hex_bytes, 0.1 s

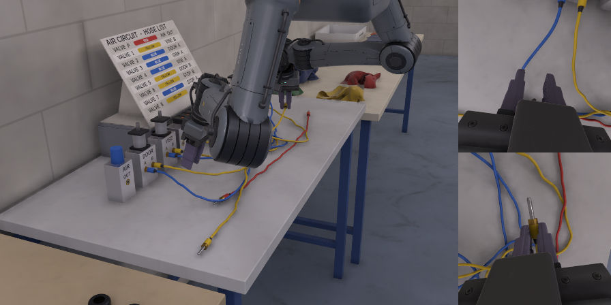R 178 509 1650, 9 93 35, 99 -3 -17, 13. L -115 512 1191, -31 94 14, 42 0 91, 30. Base. Camera 625, -1 38 92, 100 3 0

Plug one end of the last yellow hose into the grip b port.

8807B181485F7FE71AFFF800800800800800800AF6800800800
